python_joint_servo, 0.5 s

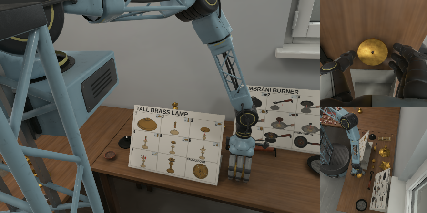R joints 30 90 -20 79 60 22 98, 519 -453 33, -2 0 -100, -99 10 2, 100, tips 0 -63 176, 30 61 178, 0 61 178, -30 60 178. Torso joints 872. Camera -279 -336 805, 83 23 -50, 22 -97 -7
arm.servo_j([0.520, 1.576, -0.342, 1.379, 1.047, 0.390, 1.709])
arm.gripper.move(0.100)
arm.move_thumb(0.000, -0.063, 0.176)
arm.move_index(0.030, 0.061, 0.178)
arm.move_middle(0.000, 0.061, 0.178)
arm.move_ring(-0.030, 0.060, 0.178)
torso.move(0.872)

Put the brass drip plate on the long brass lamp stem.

arm.servo_j([0.520, 1.594, -0.342, 1.360, 1.048, 0.389, 1.715])
arm.gripper.move(0.101)
arm.move_ring(-0.030, 0.061, 0.178)
